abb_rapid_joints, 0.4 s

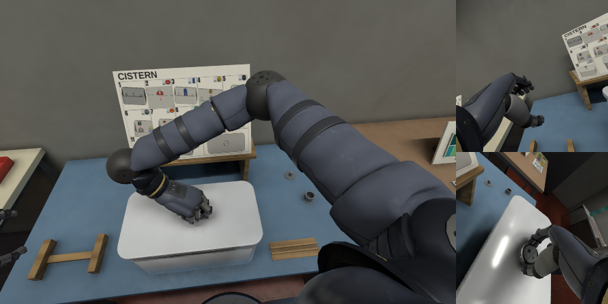R joints 86 8 -108 94 105 -103 -155, 378 -49 249, -8 4 -100, -50 -87 0, 48, tips 15 14 125, 24 77 125, 7 76 126, -10 40 66, -22 39 60. L joints -46 70 21 132 -7 -19 87, 459 311 332, 55 -31 -78, -82 0 -57, 65, tips 15 -7 124, 21 -86 125, 4 -86 125, -12 -87 122, -28 -90 109. Torso joints 809. Base. Head -26 49. Camera 120 -35 777, 59 -28 -76, -44 -90 0
T_ROB_R: MoveAbsJ [86.4,8.0,-107.9,93.9,105.4,-103.4,-155.4], vmax, fine, tool0;
T_ROB_R: g_MoveTo 48.1;
T_ROB_R: Set_thumb [14.7,13.6,124.8];
T_ROB_R: Set_index [23.8,77.4,125.5];
T_ROB_R: Set_middle [6.8,76.1,125.7];
T_ROB_R: Set_ring [-9.6,40.2,66.3];
T_ROB_R: Set_little [-21.6,38.8,59.8];
T_ROB_L: MoveAbsJ [-46.1,69.6,20.8,132.2,-6.9,-19.0,87.5], vmax, fine, tool0;
T_ROB_L: g_MoveTo 64.6;
T_ROB_L: Set_thumb [15.4,-6.8,124.4];
T_ROB_L: Set_index [21.2,-86.3,125.5];
T_ROB_L: Set_middle [4.4,-86.5,125.3];
T_ROB_L: Set_ring [-12.5,-87.1,121.7];
T_ROB_L: Set_little [-27.6,-89.8,108.9];
Set_torso [808.7];
Set_base [0.0,0.0,0.0];
Set_head [-25.9,49.3];

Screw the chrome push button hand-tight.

T_ROB_R: MoveAbsJ [84.2,13.5,-105.1,91.2,113.2,-97.1,-137.3], vmax, fine, tool0;
T_ROB_R: g_MoveTo 30.0;
T_ROB_R: Set_thumb [16.8,35.1,120.6];
T_ROB_R: Set_index [22.6,66.0,123.2];
T_ROB_R: Set_middle [5.8,66.7,122.3];
T_ROB_R: Set_ring [-9.5,40.2,61.5];
T_ROB_R: Set_little [-20.0,38.9,54.9];
T_ROB_L: MoveAbsJ [-45.5,69.4,19.9,132.1,-7.4,-19.0,87.5], vmax, fine, tool0;
T_ROB_L: g_MoveTo 64.4;
T_ROB_L: Set_thumb [15.5,-6.9,124.4];
T_ROB_L: Set_index [21.2,-86.5,125.5];
T_ROB_L: Set_middle [4.4,-86.6,125.3];
T_ROB_L: Set_ring [-12.5,-87.2,121.7];
T_ROB_L: Set_little [-27.7,-90.5,108.9];
Set_torso [811.0];
Set_head [-25.7,49.3];
